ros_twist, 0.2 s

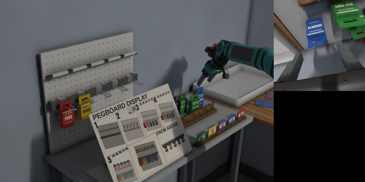R 810 -239 973, 50 6 -86, -11 99 1, 72. Camera -416 1041 1672, 75 -53 -40, -57 -82 0

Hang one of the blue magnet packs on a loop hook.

twist: {linear: {x: 0.006, y: -0.006, z: -0.006}, angular: {x: 0.00, y: 0.00, z: 0.00}}
gripper: {position: 0.072}
